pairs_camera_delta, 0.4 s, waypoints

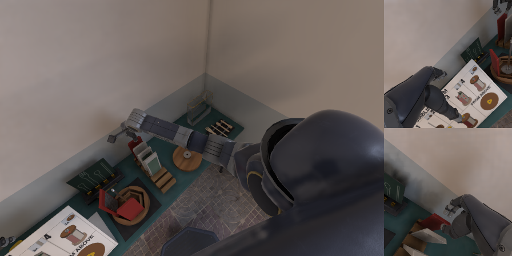R -284 45 781, 0 61 79, -72 -55 43, 23, tips 15 28 125, 24 66 126, 6 66 125, -10 40 66, -21 40 59. L -470 347 415, 0 61 79, 57 65 -50, 96, tips 15 12 123, 21 -106 124, 4 -106 125, -13 -107 122, -28 -104 102. Base. Camera 886, 0 -61 -79

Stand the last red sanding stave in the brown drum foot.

R: position x=-3 y=+20 z=+26 rotation rx=-0.4 ry=-0.3 rz=-0.3 grip=+1 thumb thumb_x=+0 thumb_y=-1 thumb_z=+0 middle middle_x=+0 middle_y=+0 middle_z=+0 ring ring_x=+0 ring_y=+0 ring_z=+0 little little_x=+0 little_y=-1 little_z=-1 | L: position x=+0 y=+0 z=+0 | base forward=+0 left=+0 turn_left=+0.0
